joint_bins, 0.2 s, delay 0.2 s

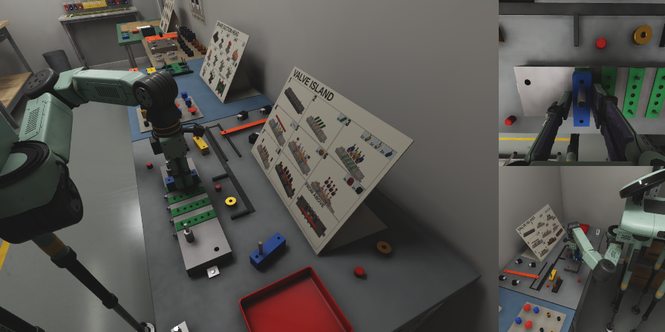R joints -92 102 67 140 65 95 -51, 494 93 64, 0 0 -100, 0 -100 0, 33. Torso joints 618. Base. Camera 481 -460 517, 27 72 -64, 91 -40 -6

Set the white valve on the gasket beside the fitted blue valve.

129 135 112 117 112 137 131 70 128 128 128 128
